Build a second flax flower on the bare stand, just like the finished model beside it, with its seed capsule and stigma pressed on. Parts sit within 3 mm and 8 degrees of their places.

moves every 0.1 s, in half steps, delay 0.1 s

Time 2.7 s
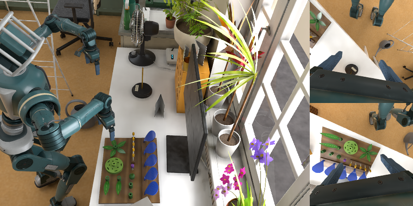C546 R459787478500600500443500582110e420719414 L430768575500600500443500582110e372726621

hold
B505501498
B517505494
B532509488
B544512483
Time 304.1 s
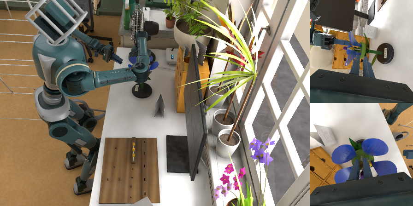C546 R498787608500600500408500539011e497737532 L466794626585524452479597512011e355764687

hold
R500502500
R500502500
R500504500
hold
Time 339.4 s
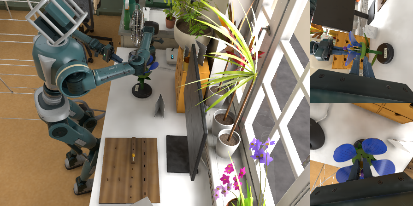C546 R505785618500600500550500413011e493735544 L466794626585524452479597512011e354765686

R501510502500500500497
R500510500500500500497
R500506500500500500497
R502504499500500500497
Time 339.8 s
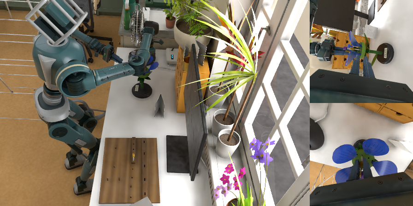C546 R505787618500600500550500413011e493736545 L466794626585524452479597512011e354765686

R502502499500500500497
R499502498500500500497
R500502500500500500497
R500504500500500500497
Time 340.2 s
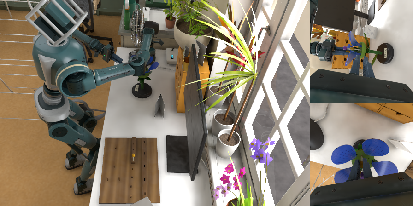C546 R505788618500600500550500413011e493736544 L466794626585524452479597512011e354765686

R500504500500500500497
R500502500500500500497
R500502500500500500497
R500504500500500500497
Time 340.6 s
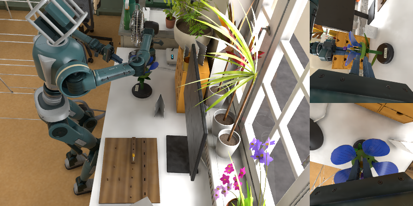C546 R505788618500600500550500413011e493737544 L466794626585524452479597512011e354765686

R500506500500500500497
R500506500500500500497
R500506500500500500497
R498508501500500500497
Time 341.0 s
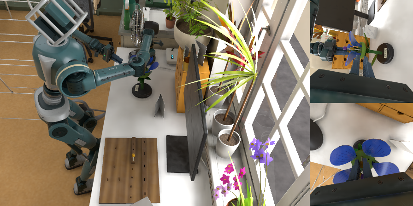C546 R505789618500600500550500413011e493737544 L466794626585524452479597512011e354765686

R498508501500500500497
R500508500500500500497
R500508500500500500497
R500508500500500500497
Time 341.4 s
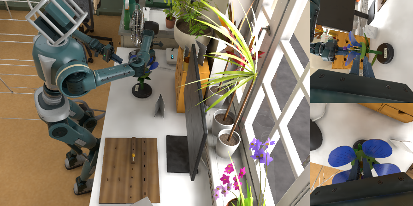C546 R505791618500600500550500413011e493738544 L466794626585524452479597512011e354765686

R500508500500500500497
R500500500
R500500500500500500497
hold
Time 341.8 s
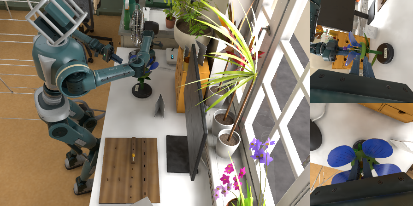C546 R505792618500600500550500413011e493738544 L466794626585524452479597512011e354765686

hold
hold
hold
hold
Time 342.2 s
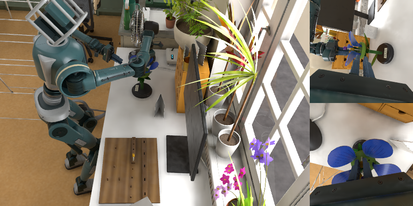C546 R505792618500600500550500413011e493738544 L466794626585524452479597512011e354765686

hold
R500500500500500500515
R500500500500500500511
hold
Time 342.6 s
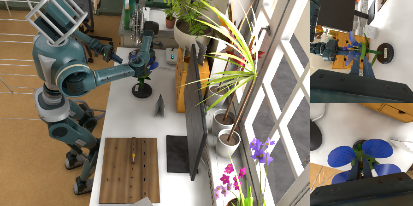C546 R505792618500600500550500413012e493738544 L466794626585524452479597512011e354765686

hold
hold
hold
R500494500
